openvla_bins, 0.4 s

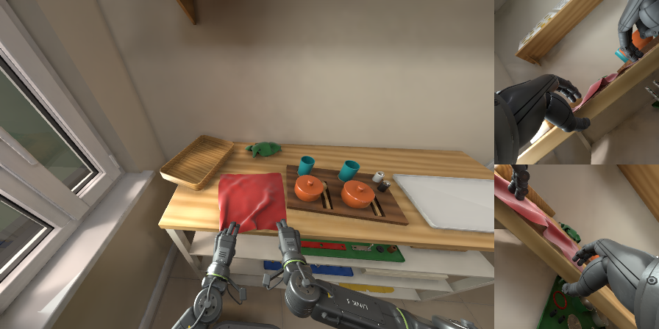R 117 241 572, 4 22 97, -3 -97 22, 45, tips 13 11 104, 20 68 106, 5 68 106, -8 34 55, -18 33 50. L -41 236 565, 17 -11 98, -12 98 13, 39, tips 12 -13 104, 20 -65 105, 5 -66 105, -8 -34 55, -18 -33 50. Base. Head 4 42. Camera 1416, 0 -74 -67

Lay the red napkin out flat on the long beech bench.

128 128 128 128 128 128 136 128 128 128 128 128 128 128 127 128 128 128 128 128 128 128 129 135 133 128 128 128 125 128 128 128 128 128 128 128 128 128 128 128 128 128 128 128 128 128 128 128 128
